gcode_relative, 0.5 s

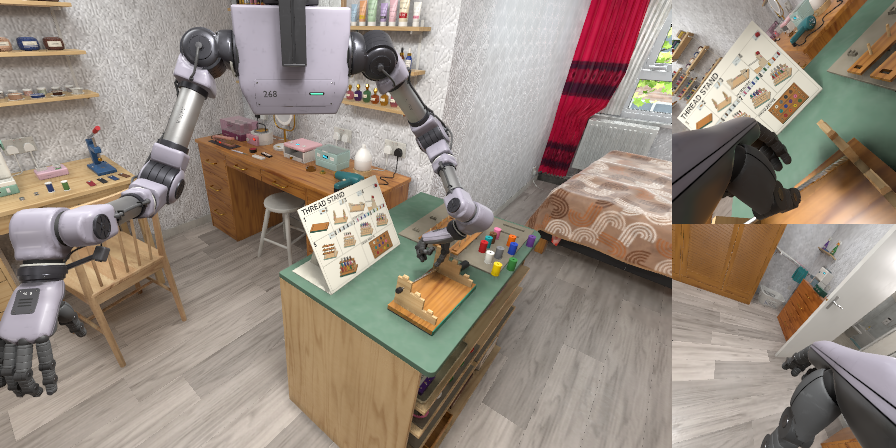R 592 -425 1009, 0 0 -100, 100 0 0, 96, tips 15 -12 123, 26 105 124, 5 106 125, -16 106 122, -40 102 103. L 172 419 850, 11 -13 -99, 77 64 0, 31, tips 15 -24 125, 23 -70 125, 5 -70 125, -11 -40 66, -27 -38 59. Base. Camera 1052 -20 1510, -86 12 -49, 13 99 2

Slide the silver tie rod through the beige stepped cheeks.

T2 G91 G1 X1.1 Y-2.2 Z-19.8 A-1.4 B-1.2 C0.4 S31.2
